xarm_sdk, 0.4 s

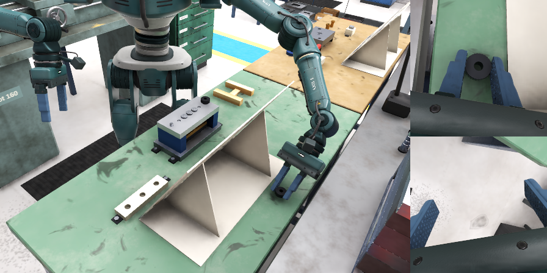R 424 -223 146, 35 0 -94, 94 -1 35, 104. L 607 379 24, 47 -53 -71, -75 -66 -1, 29. Base. Camera 1139 121 644, -77 7 -63, 5 100 5
right.set_servo_cartesian([423.6, -223.1, 145.9, 159.7, -0.1, 89.2])
right.set_gripper_position(804)
left.set_servo_cartesian([607.1, 378.7, 24.4, -179.3, -44.9, -49.1])
left.set_gripper_position(221)
base.move(0.0, 0.0, 0.0)

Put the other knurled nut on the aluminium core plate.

right.set_servo_cartesian([423.7, -222.9, 146.2, 159.6, -0.1, 89.2])
left.set_servo_cartesian([565.7, 413.7, 64.4, -179.3, -44.9, -49.2])
left.set_gripper_position(120)
base.move(0.1, 0.0, 0.0)
